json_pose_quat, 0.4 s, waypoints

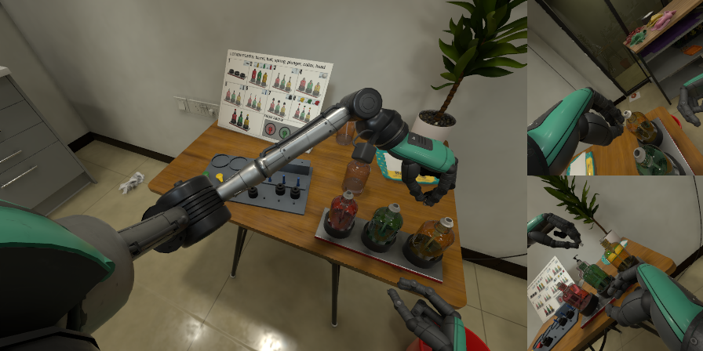R 376 -101 818, 53 84 -14, 84 -54 0, 15, tips 15 32 124, 23 61 125, 6 62 125, -10 40 66, -22 39 60. L 515 -92 943, 1 -31 -95, -4 95 -31, 0, tips 15 -39 124, 24 -54 126, 6 -51 125, -10 -41 61, -22 -40 55. Base. Head 27 39. Camera 128 39 1303, 61 35 -71, 45 -89 -5
{"right": {"position": [0.376, -0.101, 0.818], "rotation": [0.315, -0.662, -0.364, -0.574], "gripper": 0.015, "thumb": [0.015, 0.032, 0.124], "index": [0.023, 0.061, 0.125], "middle": [0.006, 0.062, 0.125], "ring": [-0.010, 0.040, 0.066], "little": [-0.022, 0.039, 0.060]}, "left": {"position": [0.515, -0.092, 0.943], "rotation": [0.002, -0.023, 0.987, -0.156], "gripper": 0.000, "thumb": [0.015, -0.039, 0.124], "index": [0.024, -0.054, 0.126], "middle": [0.006, -0.051, 0.125], "ring": [-0.010, -0.041, 0.061], "little": [-0.022, -0.040, 0.055]}, "base": [0.000, 0.000, 0.000], "head": [0.470, 0.679]}

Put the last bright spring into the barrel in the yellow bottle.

{"right": {"position": [0.376, -0.100, 0.818], "thumb": [0.015, 0.031, 0.124], "ring": [-0.010, 0.041, 0.066], "little": [-0.021, 0.039, 0.060]}, "left": {"position": [0.512, -0.138, 0.936], "rotation": [0.002, -0.014, 0.984, -0.178], "thumb": [0.015, -0.045, 0.123], "index": [0.023, -0.050, 0.124], "middle": [0.006, -0.049, 0.124], "little": [-0.021, -0.040, 0.055]}}
